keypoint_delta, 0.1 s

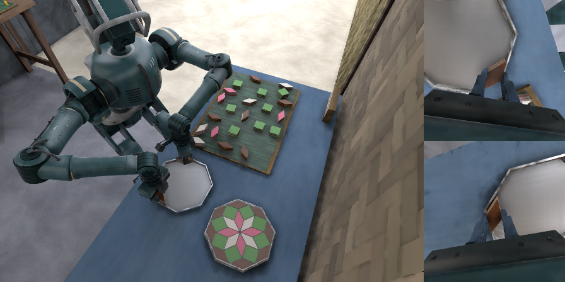R -193 859 399, 0 100 0, 47 0 88, 28. L -111 860 557, 0 100 0, -29 0 96, 28. Base. Camera 902, 0 80 60, 100 0 0

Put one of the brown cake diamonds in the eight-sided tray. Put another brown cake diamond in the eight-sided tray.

R498510498502500506497500496 L500509503502499494498499504 B500500500
